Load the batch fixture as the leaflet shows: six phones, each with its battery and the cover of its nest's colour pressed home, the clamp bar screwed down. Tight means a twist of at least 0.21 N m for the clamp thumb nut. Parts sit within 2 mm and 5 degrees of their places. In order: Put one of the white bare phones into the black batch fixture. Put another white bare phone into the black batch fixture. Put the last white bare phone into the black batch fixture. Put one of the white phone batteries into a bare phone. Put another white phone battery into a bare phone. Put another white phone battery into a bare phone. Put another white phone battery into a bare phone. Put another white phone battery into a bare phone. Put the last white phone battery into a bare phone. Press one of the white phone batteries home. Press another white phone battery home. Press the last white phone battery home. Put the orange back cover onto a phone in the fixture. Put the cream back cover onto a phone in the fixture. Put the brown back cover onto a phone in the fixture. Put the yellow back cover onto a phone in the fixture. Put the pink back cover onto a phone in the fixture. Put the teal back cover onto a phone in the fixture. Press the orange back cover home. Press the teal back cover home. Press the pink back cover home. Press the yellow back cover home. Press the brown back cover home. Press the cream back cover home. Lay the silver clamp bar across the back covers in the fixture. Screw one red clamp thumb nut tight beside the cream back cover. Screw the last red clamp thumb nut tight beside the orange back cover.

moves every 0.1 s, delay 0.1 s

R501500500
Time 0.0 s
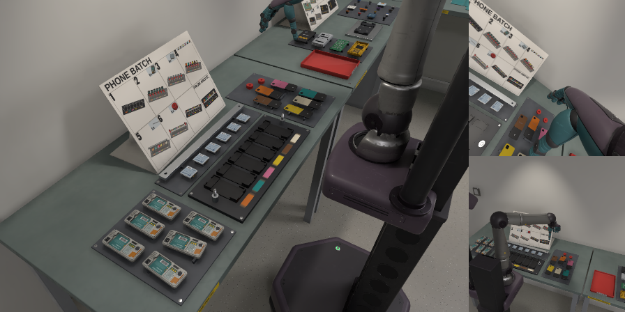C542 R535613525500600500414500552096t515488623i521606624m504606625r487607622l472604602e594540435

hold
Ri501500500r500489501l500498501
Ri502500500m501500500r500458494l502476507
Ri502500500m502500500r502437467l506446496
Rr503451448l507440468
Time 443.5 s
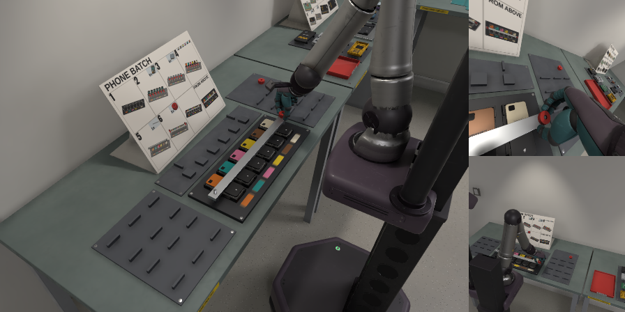C542 R542674500500600500476500597028t515525624i524568625m506567625r490540566l478539559e584543454

Rt500503500i500496500m500495500
Rt500503500i500501500m500500499
Rt500503499i500498499m500497498
Rt501515496i499492498m500491496r500501498l501500498
Rt502525491i498486495m499485494r500500497
Rt503528489i498485495m499484493r500500497l501501497
Ri498485495r500500497
Rt504527490r500500497l500500498
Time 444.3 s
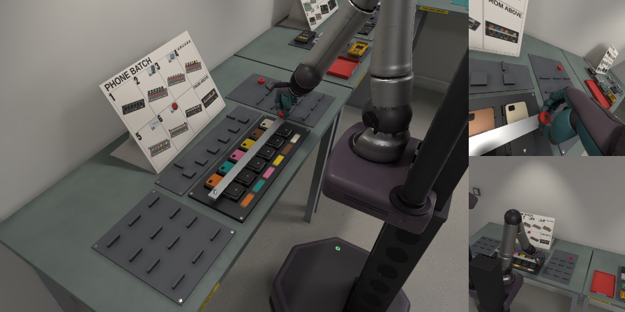C542 R542674500500600500476500597019t514529623i524564625m506563625r490540563l479539557e584543454

Rr500500497l500500498
Rr500500497l500500498
hold
Rr500501497l500501498
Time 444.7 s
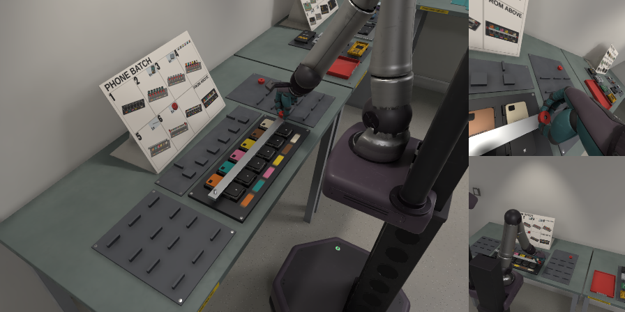C542 R542674500500600500476500597019t515529624i525563625m506563625r490540560l479540554e584543454

R500499500500503500500
R500499500500507500500
R500499500500512500500r500501499l500501499
R501499499500515500500
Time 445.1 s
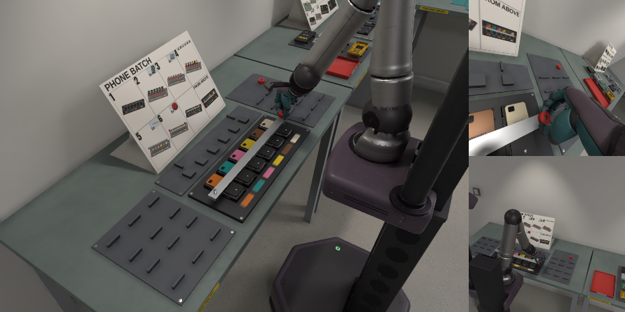C542 R542674500500600500480500598019t514529624i525563625m506563625r490541557l479541552e584543454

R501499499500517500500t506528489r499501499l500501499
R501500499500519500500
R501500500500519499500
R501499500500519499500
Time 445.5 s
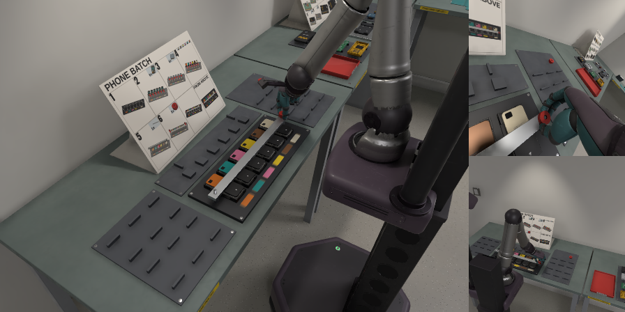C542 R542674500500600500499500600018t512530623i525563625m506563625r490542556l478542551e581544454

R501499500500519500500t510527489r500501499
R501499501500519500500
R502499501500520500500
R502499500500519500500t511528489
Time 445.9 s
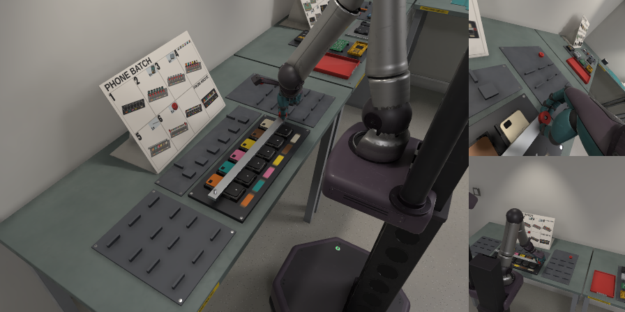C542 R542674500501600500520499598018t511529623i525562625m506563625r490543556l478542551e578545456

R502499500500517500500
R503500500499513500500
R503500500499508500500
Rt512528489
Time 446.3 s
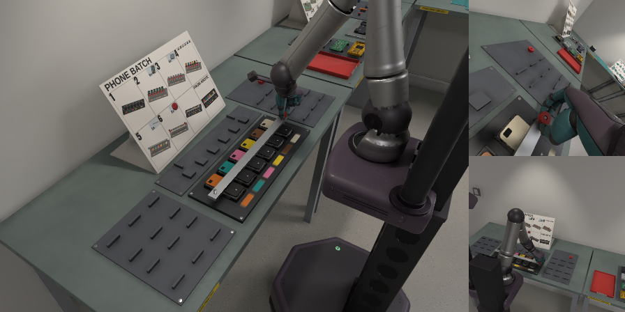C542 R542674500501600500537500593018t512529623i525562625m506563625r490543556l478542551e576546458

R502499500500502500500
hold
hold
hold
R502500500500504500500t512529488i496487495
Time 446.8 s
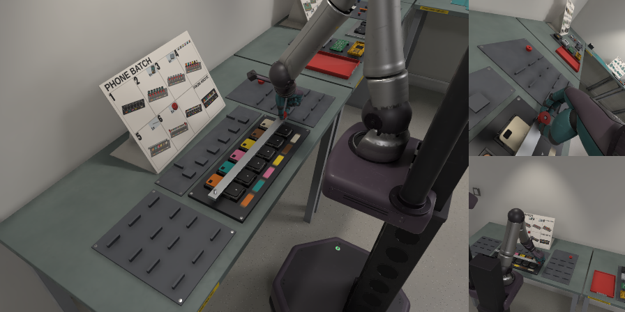C542 R542674500501600500539500592018t513529623i525562625m506563625r490543556l478542551e575546458

R502500500500508500500
R502499500500513500500
R502499500500517500500
R502499500500519500500
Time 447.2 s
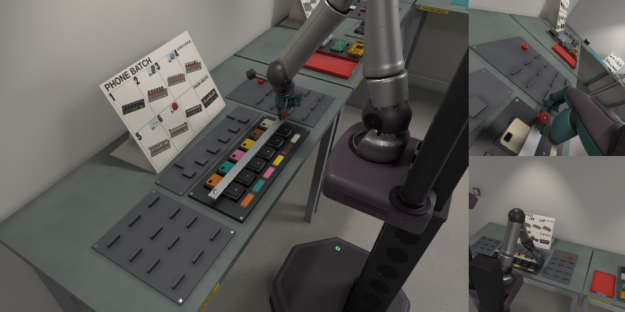C542 R542674500501600500547500588019t515529623i524562625m506563625r490543556l478542551e575547459

R502499500500520500500
R502500500500518500500
R502500500500515500500
hold
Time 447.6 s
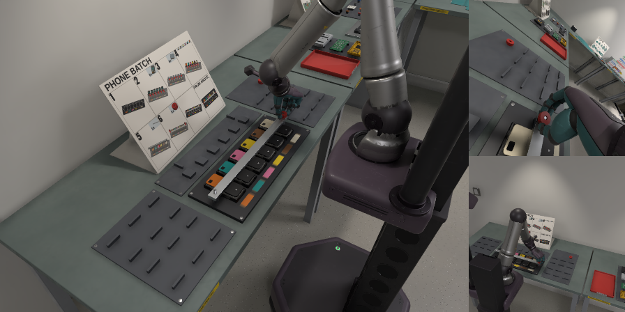C542 R542674500501600500564500577019t514529624i524562625m506563625r490543556l478542551e572548462

hold
hold
hold
R502500500500505500500
R501500499500508500500
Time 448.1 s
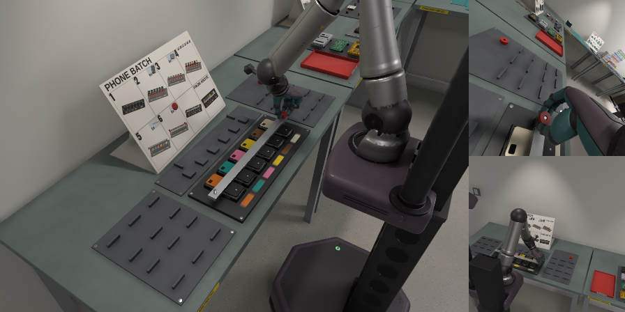C542 R542674500501600500567500574019t514529624i524562625m506563625r490543556l478542551e571549462

R501499499500511500500
R501499499500511500500
hold
R501499499500505500500
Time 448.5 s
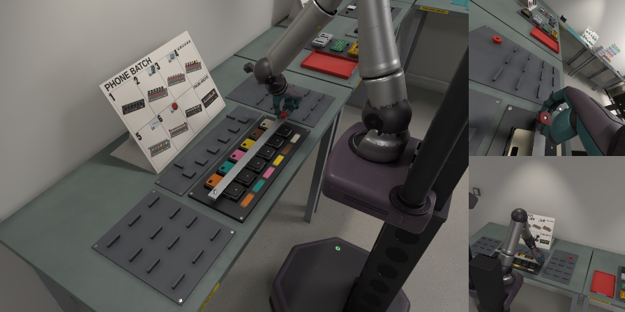C542 R542674500501600500574500567019t514529623i524562625m506563625r490543556l478542551e570550463

hold
Rt512529488
hold
hold
